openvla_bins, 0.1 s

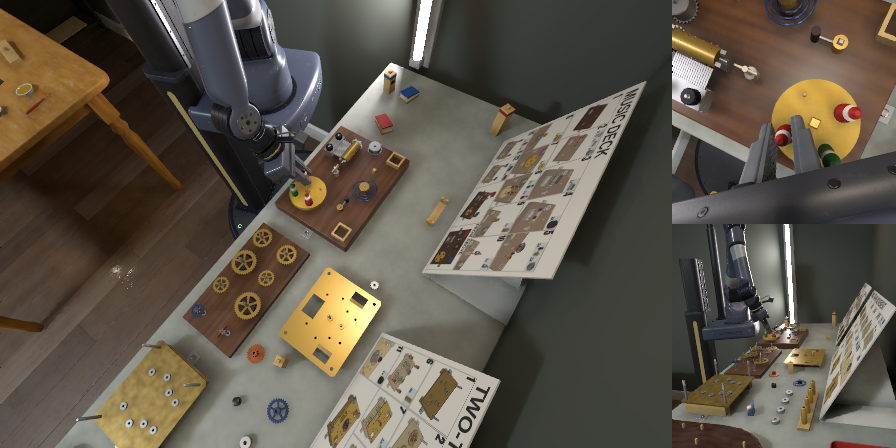R -72 -112 777, 48 35 81, 8 90 -43, 17. Base. Camera 720, -8 -42 -90

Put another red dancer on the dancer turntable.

128 129 130 128 128 128 22 128 128 128
